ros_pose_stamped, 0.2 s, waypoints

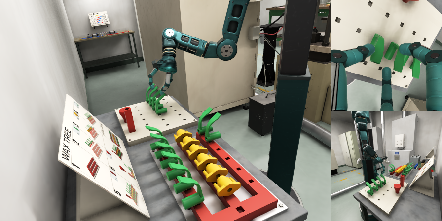R 428 184 1003, 34 22 -91, 70 -71 9, 48, tips 0 -32 153, 28 16 152, -28 16 153. Base. Camera -58 1035 1369, 43 -78 -44, -90 -43 -13
pose: {position: {x: 0.4278, y: 0.1844, z: 1.0026}, orientation: {x: -0.900, y: -0.382, z: -0.207, w: 0.037}}
gripper: {position: 0.0481}
thumb: {thumb_x: 0.0000, thumb_y: -0.0319, thumb_z: 0.1526}
index: {index_x: 0.0283, index_y: 0.0163, index_z: 0.1524}
middle: {middle_x: -0.0282, middle_y: 0.0163, middle_z: 0.1525}
base: {forward: 0.0000, left: 0.0000, turn_left: 0.000}

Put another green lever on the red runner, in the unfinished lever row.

pose: {position: {x: 0.4291, y: 0.1923, z: 0.9634}, orientation: {x: -0.901, y: -0.383, z: -0.200, w: 0.030}}
gripper: {position: 0.0479}
index: {index_x: 0.0280, index_y: 0.0163, index_z: 0.1523}
middle: {middle_x: -0.0279, middle_y: 0.0163, middle_z: 0.1525}
base: {forward: -0.0002, left: 0.0000, turn_left: 0.000}
